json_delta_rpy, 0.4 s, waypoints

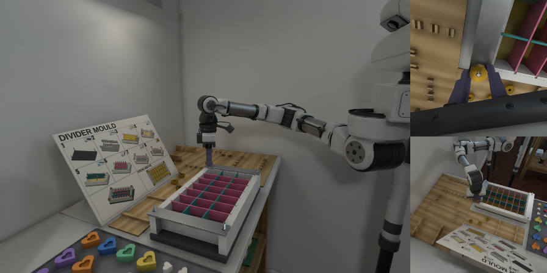R 747 -49 91, 0 0 -100, -44 90 0, 29. Base. Camera 401 711 397, 42 -88 -24, -91 -42 -3

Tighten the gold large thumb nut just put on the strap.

{"arm": {"position": {"x": 0.2, "y": -0.1, "z": 0.0}, "rotation": {"roll": 0.0, "pitch": 0.0, "yaw": -11.4}, "grip": 0.21}}
